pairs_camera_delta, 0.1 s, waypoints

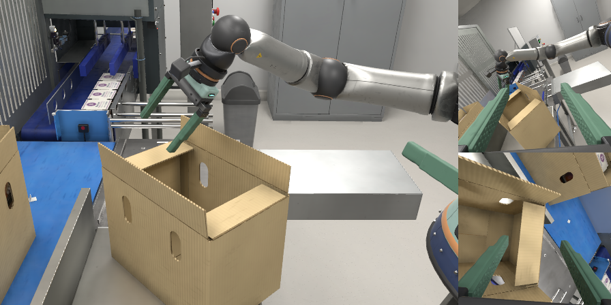R -132 -44 903, -59 68 43, -61 -73 32, 80. L 236 13 513, -23 -38 90, 89 28 35, 80. Camera 685, 3 -88 -47

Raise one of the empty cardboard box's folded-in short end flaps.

R: position x=-16 y=+34 z=+27 | L: position x=+0 y=+0 z=+0
